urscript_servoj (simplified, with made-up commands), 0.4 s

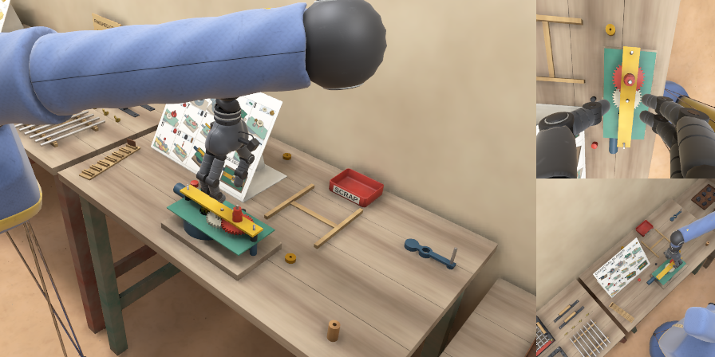R joints 110 50 -118 133 -73 1 -19, 551 -258 170, -1 -1 -100, -99 -15 1, 50, tips 0 -37 176, 15 35 178, -15 35 178. Torso joints 762. Base. Camera -59 -1086 889, 55 62 -56, 76 -65 4
servoj([1.9173, 0.8715, -2.0654, 2.3205, -1.2682, 0.0175, -0.3248])
rq_move(171)
set_thumb([0.000, -0.037, 0.176])
set_index([0.015, 0.035, 0.178])
set_middle([-0.015, 0.035, 0.178])
set_torso([0.762])
set_base([0.000, 0.000, 0.0000])

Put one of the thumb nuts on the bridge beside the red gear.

servoj([1.9428, 0.9917, -2.1010, 2.2165, -1.2856, 0.0325, -0.5311])
set_thumb([0.000, -0.038, 0.176])
set_index([0.015, 0.036, 0.178])
set_base([0.000, 0.000, 0.0002])
